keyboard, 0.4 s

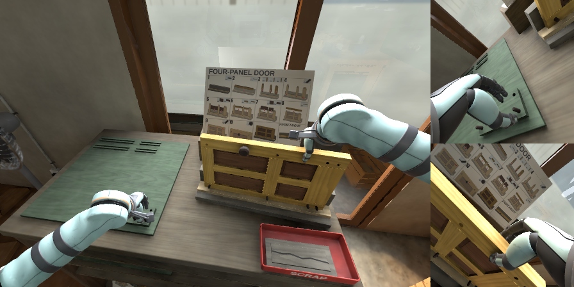R 251 365 402, 0 100 -1, 25 1 97, 16, tips 12 23 104, 20 51 106, 4 52 105. L -238 547 331, 1 100 0, 14 0 -99, 35, tips 13 -15 105, 20 -63 105, 5 -63 106. Base. Head 14 36. Camera 1461, -1 62 78, 100 1 0

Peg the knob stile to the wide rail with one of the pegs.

R> x15 L> f3
